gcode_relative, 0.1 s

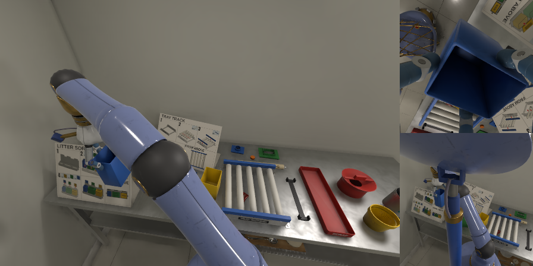R 475 345 422, 0 -1 -100, 93 -36 1, 72, tips 0 -40 146, 39 22 147, -41 23 147. Base. Camera 24 132 828, 77 -18 -61, -23 -97 0

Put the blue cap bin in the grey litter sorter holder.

G91 G1 X0.0 Y0.0 Z0.0 A0.0 B0.0 C0.0 S56.5
M100 (base) 1.2 3.5 -0.1
